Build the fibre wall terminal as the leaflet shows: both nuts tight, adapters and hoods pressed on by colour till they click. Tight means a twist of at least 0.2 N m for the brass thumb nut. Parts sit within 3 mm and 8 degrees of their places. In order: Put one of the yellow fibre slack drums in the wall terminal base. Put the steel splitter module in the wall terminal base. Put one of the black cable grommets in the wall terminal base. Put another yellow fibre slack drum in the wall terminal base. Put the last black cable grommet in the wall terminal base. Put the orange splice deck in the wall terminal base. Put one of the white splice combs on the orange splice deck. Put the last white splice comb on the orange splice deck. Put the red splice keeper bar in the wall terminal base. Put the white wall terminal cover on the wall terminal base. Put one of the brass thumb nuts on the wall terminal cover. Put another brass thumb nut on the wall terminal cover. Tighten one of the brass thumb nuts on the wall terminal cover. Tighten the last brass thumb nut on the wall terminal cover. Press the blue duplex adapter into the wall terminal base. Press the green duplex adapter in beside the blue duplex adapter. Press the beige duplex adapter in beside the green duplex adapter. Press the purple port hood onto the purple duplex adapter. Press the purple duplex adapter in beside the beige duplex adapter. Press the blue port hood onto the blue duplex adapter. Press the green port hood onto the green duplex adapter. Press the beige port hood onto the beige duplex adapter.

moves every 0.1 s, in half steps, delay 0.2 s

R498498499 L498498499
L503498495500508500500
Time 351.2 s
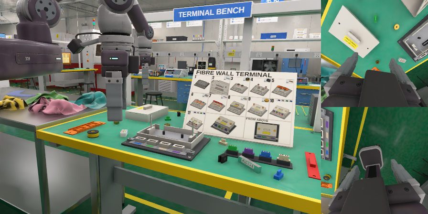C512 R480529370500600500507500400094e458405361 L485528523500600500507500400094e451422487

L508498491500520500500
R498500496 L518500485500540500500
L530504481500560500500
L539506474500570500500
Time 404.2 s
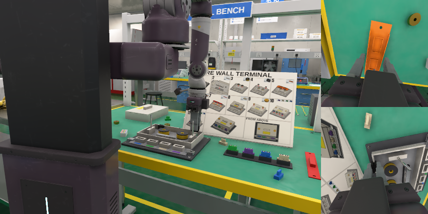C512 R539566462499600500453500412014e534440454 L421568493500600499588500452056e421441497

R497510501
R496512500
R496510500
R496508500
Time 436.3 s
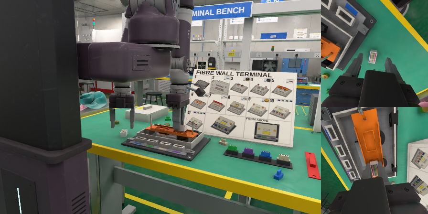C512 R521562452501600500547499588021e519435449 L466567467499600500400499502066e477441472

R499506497
R498502503
hold
R497500501
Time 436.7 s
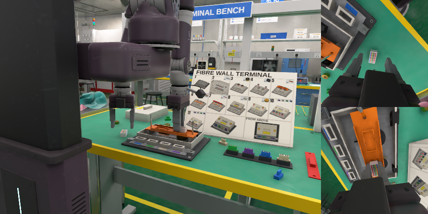C512 R521563453501600500547499588021e519436449 L466567467499600500400499502066e477441472

R498500496
R500500493
R500500496
R498502499
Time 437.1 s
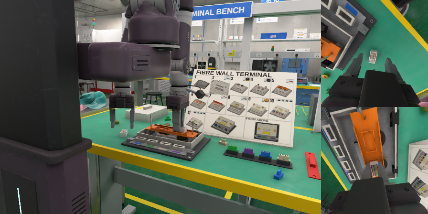C512 R521563452501600500547499588021e519436449 L466567467499600500400499502066e477441472

R500506500
R500506500
R498506499
hold
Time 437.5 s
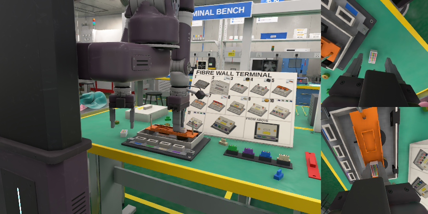C512 R521564452501600500547500588021e519437449 L466567467499600500400499502066e477441472

hold
R500498500
hold
R498500499 L498498499
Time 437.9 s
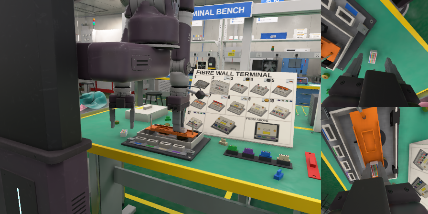C512 R521564453501600500547499588021e519437449 L466567467499600500400499502066e477441472

hold
R498498499
hold
hold
hold
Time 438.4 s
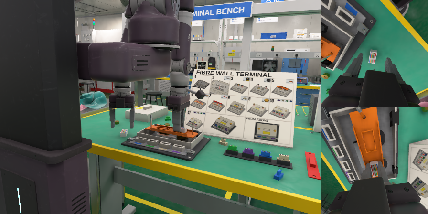C512 R521564453501600500547499588021e519437449 L466567467499600500400499502066e477441472

hold
R498498499500500500514 L504512505500500500474
R498498499500500500511 L508526510
L505528508
L502522501
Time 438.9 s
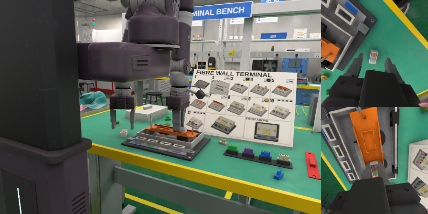C512 R521564453501600500547499588032e519437449 L467570468499600500400499502040e478444473

L499512497
L498502499501500498500
hold
hold
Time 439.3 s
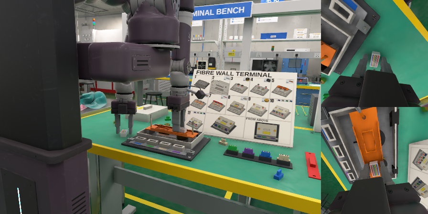C512 R521564453501600500547499588032e519437449 L468573469499600500400499502040e478447474

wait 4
L501500498
hold
hold
hold
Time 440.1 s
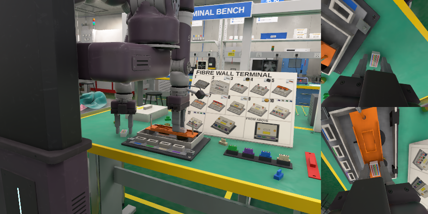C512 R521564453501600500547499588032e519437449 L468573469499600500400499502040e478447474

L498498499500500500460
hold
hold
hold
hold
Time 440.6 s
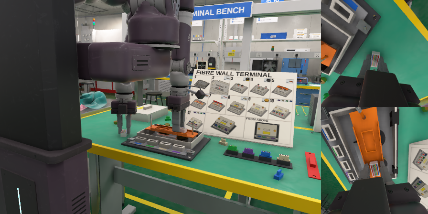C512 R521564453501600500547499588032e519437449 L468573469499600500400499502021e478447474

hold
R498480496 L497478498
R503460495 L501452498500496500500
R532442482500502500500 L528428491500472500500
R565436465500506500500 L561412483500444500500
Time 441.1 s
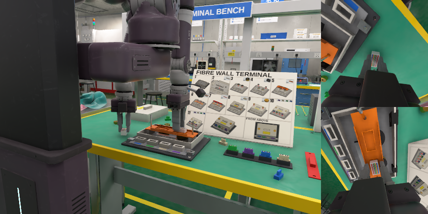C512 R522559452501600500547499588032e519432448 L468568469500600500400500501021e477442473

R591458452500512500500 L584412476499428502500
R606488447500518500500 L593422474497418501500e486432445
R608508443500526500500 L593444476498414499500e492458458
R605516441498534499500e602516461 L593468481500416500500e503492464
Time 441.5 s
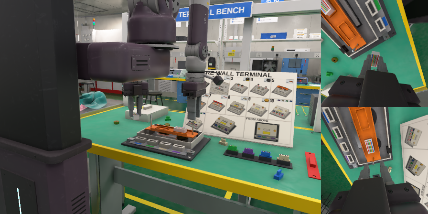C512 R541550444501600501555499584032e534424437 L484550464500600500412499452021e475424462

R602520442498540499500e569508490 L582512484500430500500e527530479
R598524445498544499500 L569550485498448499500
R591522452498544499500 L540548491499470497500
R565516465500534500500 L516524496
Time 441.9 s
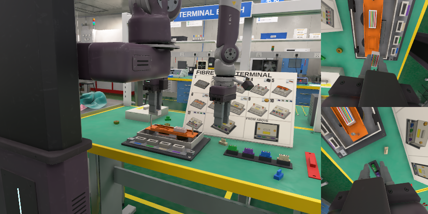C512 R561554434500600500574500568032e553427429 L502552461498600500449499414021e480429456

R534506478499520497500 L504512498
R523500486499516497500 L497510498
R522502487499516497500 L496512500500500500500
R524504487499516497500 L500512500
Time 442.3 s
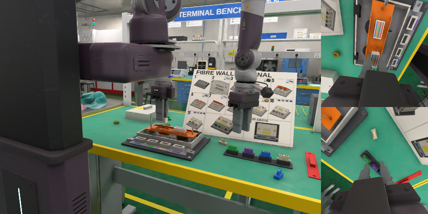C512 R572556428500600500585500553032e562429425 L505556460500600500453499412021e482432456

R524504487500514500500 L503512499
R512502491500508500500 L503510499
L498510499
hold
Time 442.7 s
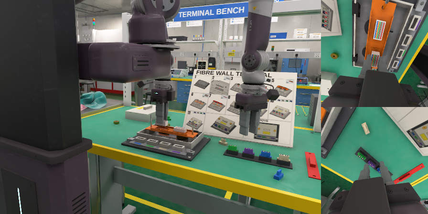C512 R577558425501600500590499543032e567431422 L506559460499600500453499412021e484436456

hold
R497498498
hold
hold
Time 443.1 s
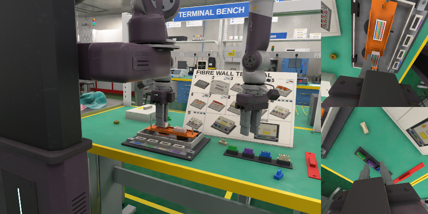C512 R577557425501600500590499543032e567431422 L506560460499600500453499412021e484437456

hold
hold
R499498502
R503498507503500499500 L498498499
R507498511505500499500
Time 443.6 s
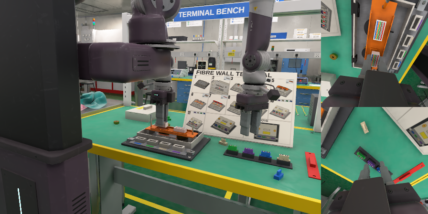C512 R577557425501600500590499543032e567431422 L506560460499600500453499412021e484436456

R513496517507500500500
R518494520507500500500
R519494518506500501500
R521492515
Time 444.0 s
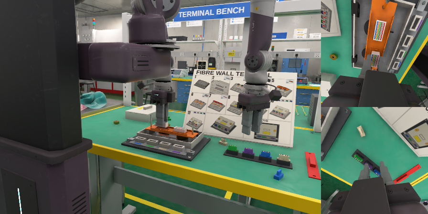C512 R580557429502600505590497543032e567431422 L506560460499600500453499412021e484436456

R520492510500498504500
R521492503495498504500
R519494492495500501500
R518492490494502499500
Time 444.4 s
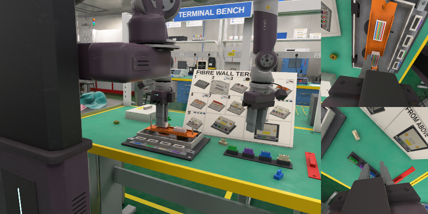C512 R585556431499600505590499544032e567431422 L506560460499600500453499412021e484436456

R515492490492502498500
R510496492494500499500
hold
hold
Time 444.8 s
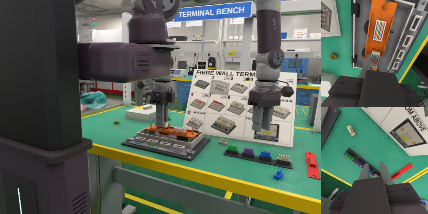C512 R589555429500600500590500543032e568431422 L506560460499600500453499412021e484436456

R498496499
hold
hold
R497498501
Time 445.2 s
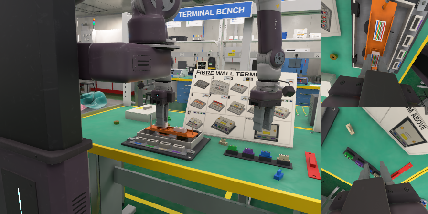C512 R589555429500600500590500543032e568431422 L506560460499600500453499412021e484436456

hold
R496498502
hold
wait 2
R509500489500514500500 L499486502
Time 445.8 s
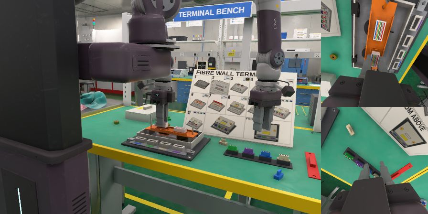C512 R589555430500600500590500543032e568431422 L506560460499600500453499412021e484436456

R525506478500528500500 L500478504
R543512463500548500500 L499494502
R556518449500564500500 L498512499
R566520444498572499500 L498514499
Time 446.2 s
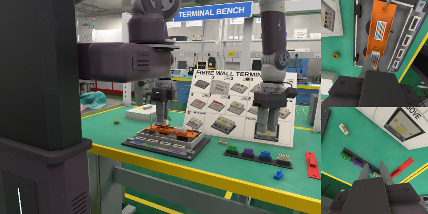C512 R595557425499600500597501523032e570434418 L506558461499600500453499412021e483435456

R571520444498576499500 L497508501
R570518446499572497500 L497502501501500498500
R564518447499564497500
R548516459499540497500
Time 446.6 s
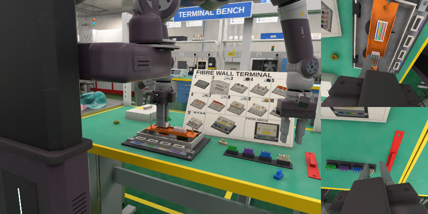C512 R610562413499600500595501468032e575444408 L506560461500600500453500412021e484437457

R533516473499520497500
R515512486
R504508498
hold
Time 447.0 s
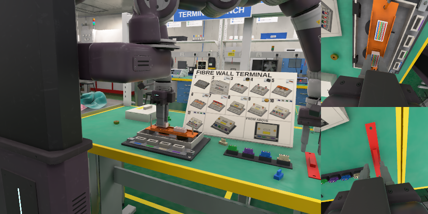C512 R618566407500600500586500450032e577451404 L506560461500600500453500412021e484437457

R498498499500500500500
hold
hold
hold
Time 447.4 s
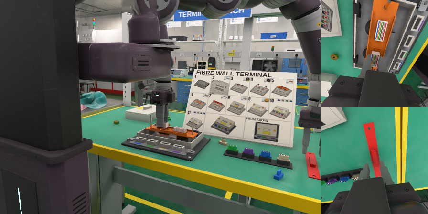C512 R618566407500600500586500450032e578452404 L506560461500600500453500412021e484437456

L498500499
L499502497
L500506496
L499508495
L497506498
